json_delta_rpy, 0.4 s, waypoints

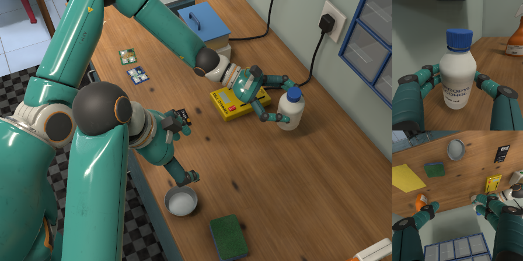R 406 217 301, 32 38 -87, -58 80 14, 69, tips 0 -44 145, 12 43 146, -12 43 146. L 563 520 140, 97 -10 -24, -15 -96 -23, 51, tips 0 34 145, 12 -34 147, -12 -34 147. Camera 542 -120 891, -19 54 -82, 94 33 0

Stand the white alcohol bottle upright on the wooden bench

{"right": {"position": {"x": -0.1, "y": -0.2, "z": -0.8}, "rotation": {"roll": 0.0, "pitch": 0.1, "yaw": 0.1}, "thumb": {"thumb_x": 0.0, "thumb_y": -0.3, "thumb_z": -0.2}, "index": {"index_x": 0.0, "index_y": 0.6, "index_z": -0.2}, "middle": {"middle_x": 0.0, "middle_y": 0.1, "middle_z": 0.0}}, "left": {"position": {"x": 44.4, "y": 96.6, "z": -17.2}, "rotation": {"roll": -9.6, "pitch": 1.7, "yaw": 24.9}, "grip": 0.28, "thumb": {"thumb_x": 0.0, "thumb_y": -42.0, "thumb_z": -19.3}, "index": {"index_x": 0.0, "index_y": 36.0, "index_z": -12.9}, "middle": {"middle_x": 0.0, "middle_y": 35.9, "middle_z": -12.8}}}
